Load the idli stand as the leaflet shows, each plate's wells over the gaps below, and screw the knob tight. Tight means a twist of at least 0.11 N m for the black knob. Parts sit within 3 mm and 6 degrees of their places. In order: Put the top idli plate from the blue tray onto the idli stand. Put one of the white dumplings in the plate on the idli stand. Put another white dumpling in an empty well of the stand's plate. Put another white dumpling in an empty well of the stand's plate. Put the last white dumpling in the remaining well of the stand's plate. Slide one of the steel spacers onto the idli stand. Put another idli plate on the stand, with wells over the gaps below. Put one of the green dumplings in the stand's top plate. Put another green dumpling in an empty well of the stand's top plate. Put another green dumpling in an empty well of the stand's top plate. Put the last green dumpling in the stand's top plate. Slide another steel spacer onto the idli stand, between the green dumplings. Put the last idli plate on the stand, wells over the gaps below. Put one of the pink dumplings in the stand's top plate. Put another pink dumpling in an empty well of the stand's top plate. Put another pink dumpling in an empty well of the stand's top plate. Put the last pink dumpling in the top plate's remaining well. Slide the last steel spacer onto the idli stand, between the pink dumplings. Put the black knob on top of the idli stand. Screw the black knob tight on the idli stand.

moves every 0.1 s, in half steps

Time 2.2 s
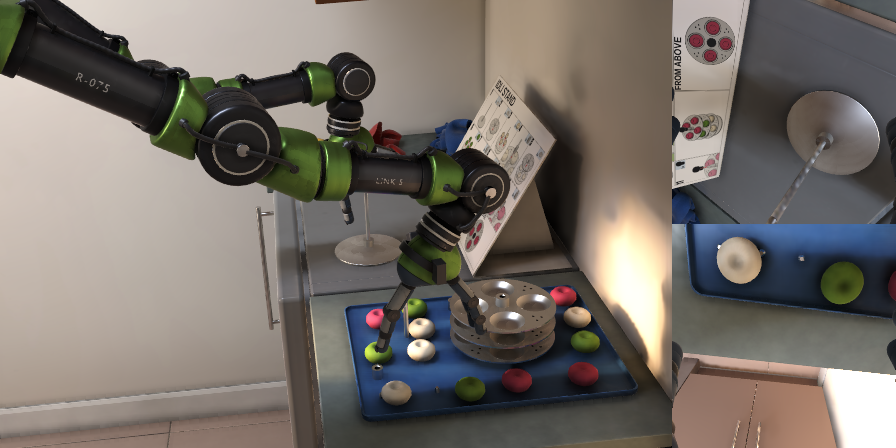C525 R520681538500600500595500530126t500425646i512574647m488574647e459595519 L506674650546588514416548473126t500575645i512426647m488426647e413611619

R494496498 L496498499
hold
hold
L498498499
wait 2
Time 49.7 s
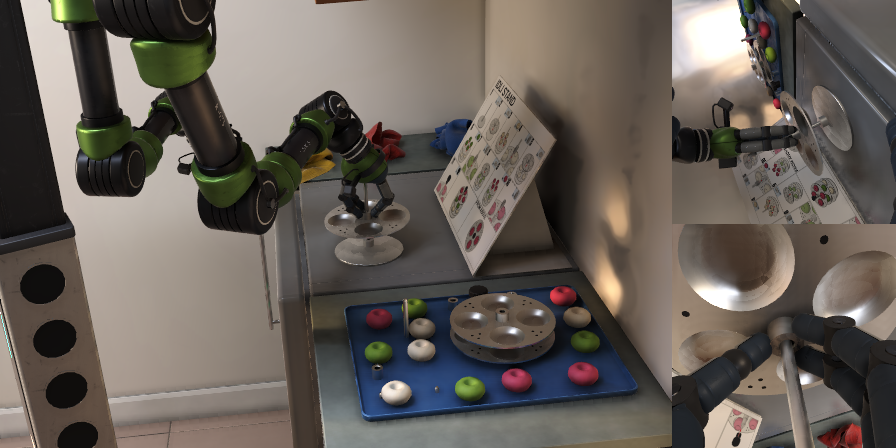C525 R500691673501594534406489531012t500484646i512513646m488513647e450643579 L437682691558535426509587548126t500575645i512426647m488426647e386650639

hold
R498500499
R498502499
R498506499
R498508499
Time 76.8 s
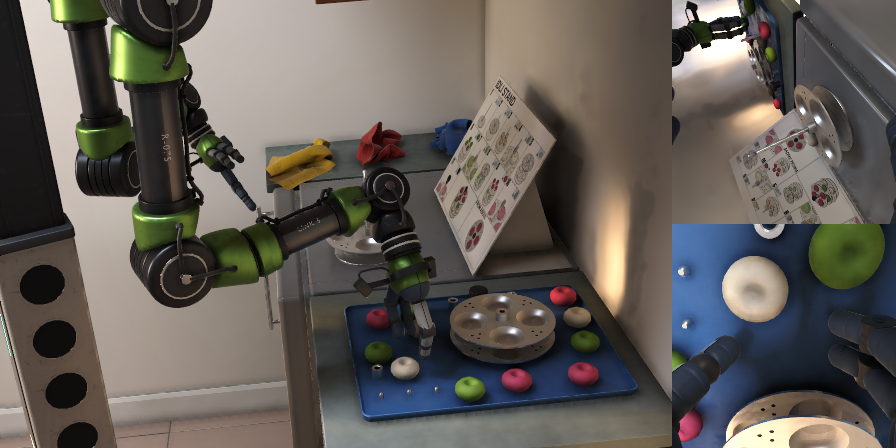C525 R515701566506600501466501594055t500463646i512535647m488536646e430649542 L437682691558535426509587548126t500575645i512426647m488426647e386650639

R489500484502534497500
R489500484502534497500
R489502484502534497500
R489502484500536496500
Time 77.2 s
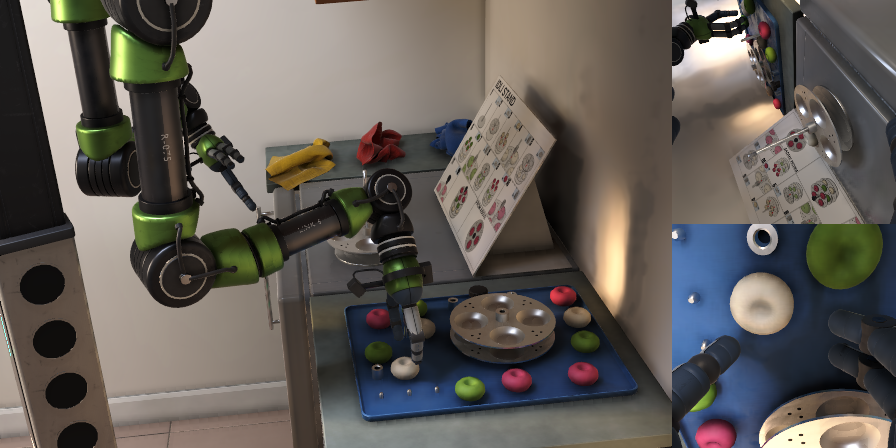C525 R514701564508600500484501599055t500463646i512535647m488536646e430649542 L437682691558535426509587548126t500575645i512426647m488426647e386650639

R489502484500536496500
R489500484502534497500
R489498484501532498500
R490498485501528498500
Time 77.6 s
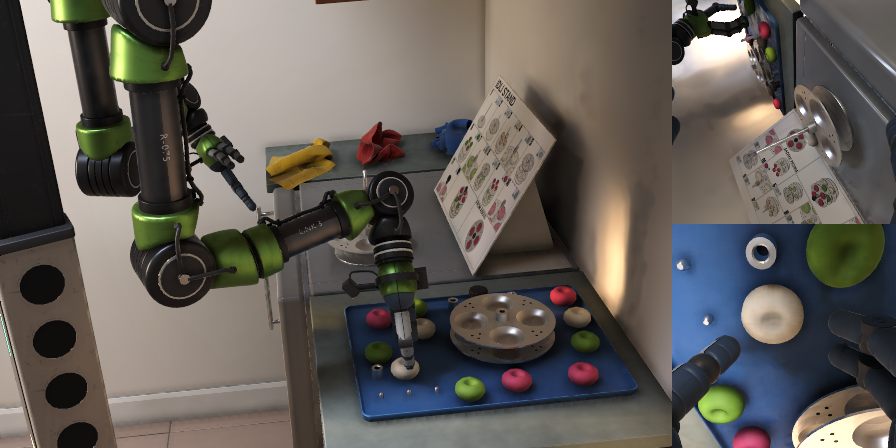C525 R512702562510600499503500600055t500463646i512535647m488536646e430649542 L437682691558535426509587548126t500575645i512426647m488426647e386650639

R493498489501522498500
R493500491501516498500
R496500495501510498500
hold
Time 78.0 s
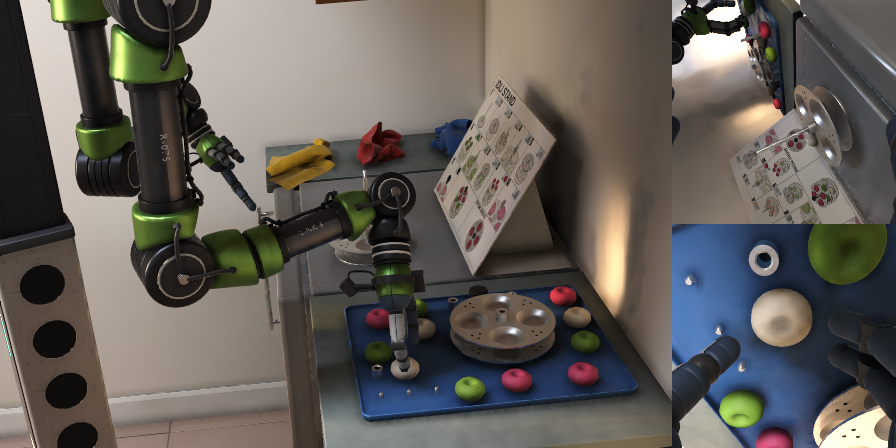C525 R512701561511599499513500599055t500463646i512535647m488536646e430649542 L437682691558535426509587548126t500575645i512426647m488426647e386650639

hold
hold
hold
R498506496
R498514496
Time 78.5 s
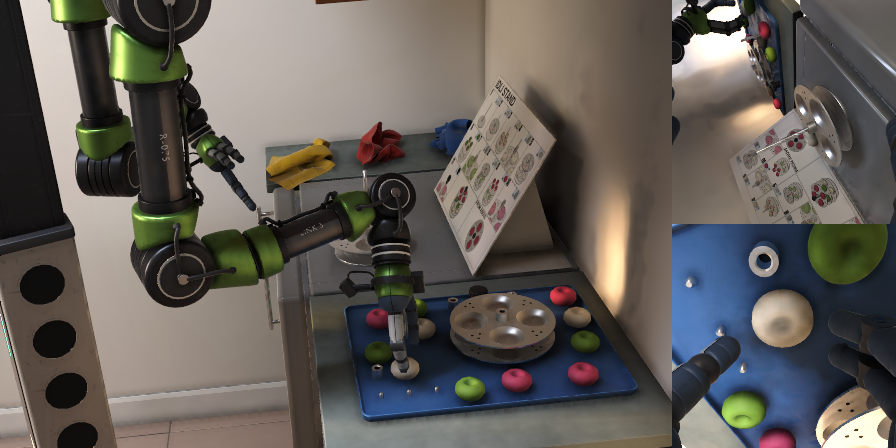C525 R512702560511599499514500599055t500463646i512535647m488536646e430649542 L437682691558535426509587548126t500575645i512426647m488426647e386650639

R496524495
R496530495
R497530498
R498524499
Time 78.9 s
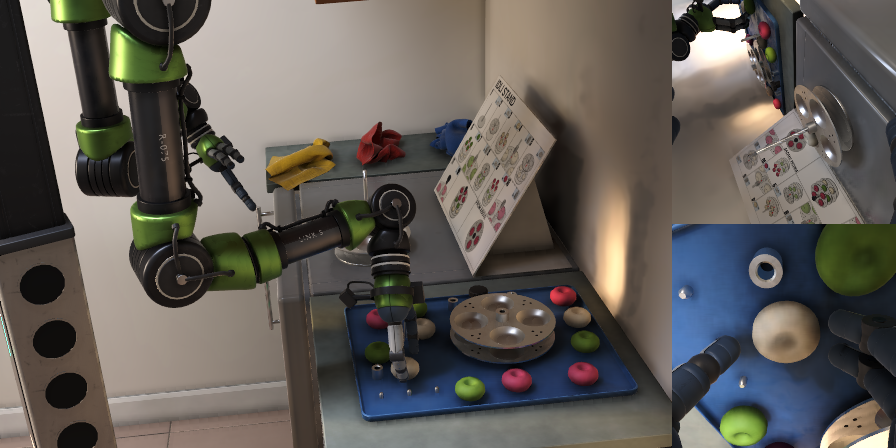C525 R511706560511599499514500599055t500463646i512535647m488536646e430649542 L437682691558535426509587548126t500575645i512426647m488426647e386650639

R498514499
hold
R498502499
hold
hold
